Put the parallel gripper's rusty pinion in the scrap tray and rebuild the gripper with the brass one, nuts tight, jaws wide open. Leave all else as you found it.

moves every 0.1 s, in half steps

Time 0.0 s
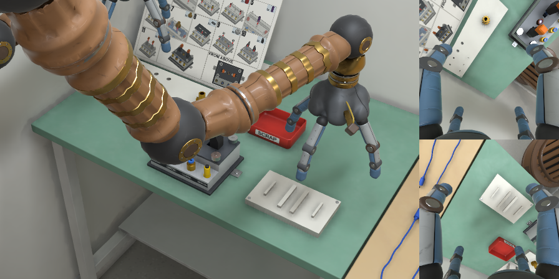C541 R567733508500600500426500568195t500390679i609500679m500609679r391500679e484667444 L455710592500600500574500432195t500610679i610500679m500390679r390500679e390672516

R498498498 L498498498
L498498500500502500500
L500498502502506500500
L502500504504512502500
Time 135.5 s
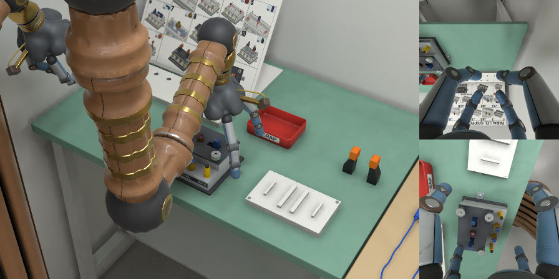C541 R505746528500600500407500463195t500389679i611500679m500609679r390500679e470694432 L417720570526588538406533488050t500535679i535500679m500465679r466500679e346679455

Rt500510500i495500500m500496500r505500500
R498498502500504500500t500513500i490500500m500490500r511500500
R495498506500512500500t500511500i489500500m500489499r511500500
R493500509500518500500t500507500i489500500m500490499r511500500
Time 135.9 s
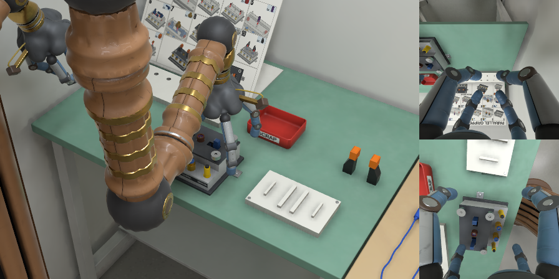C541 R504746529500600499405500469176t500403679i599500679m500598679r401500679e471694433 L417720570526588538406533488050t500535679i535500679m500465679r466500679e346679455

R491500513500524500500t500505500i489500500m500490500r511500500
R488500517500530500500t500504500i489500500m500488500r511500500
R488500519502532500500t500505500i489500500m500488500r511500500
R488498521502532500500t500507500i489500500m500489500r511500500
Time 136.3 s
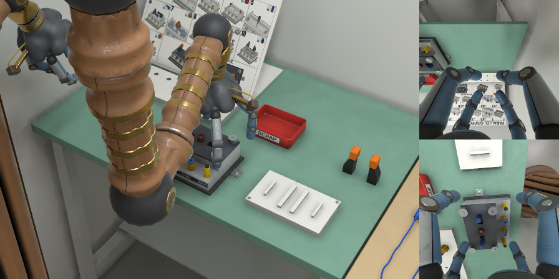C541 R502747534500600500400500491155t500409679i585500679m500585679r415500679e472694435 L417720570526588538406533488050t500535679i535500679m500465679r466500679e346679455

R488498519500532500500t500508500i491500500m500495500r509500500
R488500519500532500500t500508500i496500500m500495500r504500500
R490500519500532500500t500508500i497500500r503500500
R490498519500532500500t500498500i496500500m500496500r504500500
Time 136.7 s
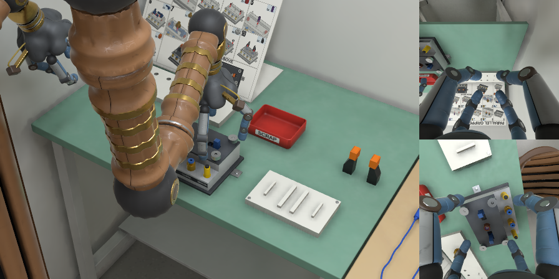C541 R500747538500600499401500517140t500420679i579500679m500579679r421500679e473693439 L417720570526588538406533488050t500535679i535500679m500465679r466500679e346678455

R490498519500532500500t500498500i499500500m500499500r501500500
R488498519502532500500t500503500m500499500
R486500517502532500500t500505500i496500500m500495500r504500500
R489500515500532500500t500503500i500500499m500499500r499500500
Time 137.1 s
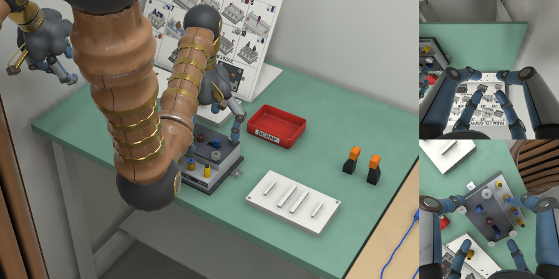C541 R497747543500600500409500541135t500421679i576500679m500576679r424500679e474693442 L417720570526588538406533488050t500535679i535500679m500465679r466500679e346678455

R491502515500530500500t500502500i497500500m500498500r502500500
R493514515502526500500i502500500m500502500r498500500
R493524511502518500500
R496528504500508500500
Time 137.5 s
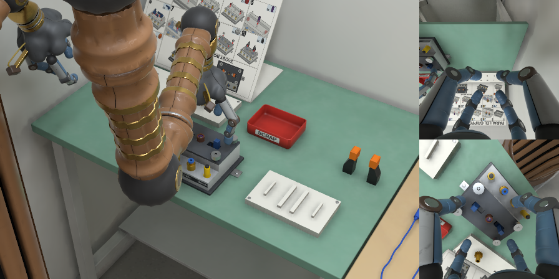C541 R495751546500600500417500556135t500422679i577500679m500577679r423500679e474692445 L417720570526588538406533488050t500535679i535500679m500465679r466500679e346678455

R500526498500502500500
R500518496
R500510496
hold
